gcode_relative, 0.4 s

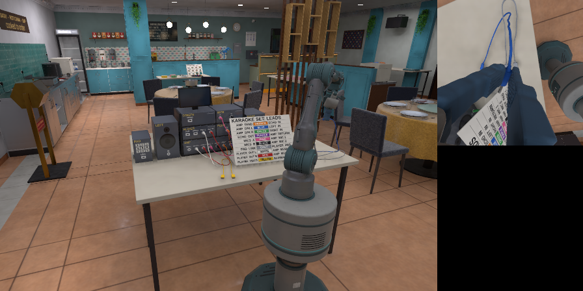R 423 -372 1078, 5 3 -100, -91 42 -3, 10. Base. Camera -1010 593 1511, 92 -18 -36, -19 -98 -1

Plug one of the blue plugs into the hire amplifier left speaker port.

G91 G1 X-0.4 Y0.0 Z42.9 A0.0 B0.0 C0.0 S0.1
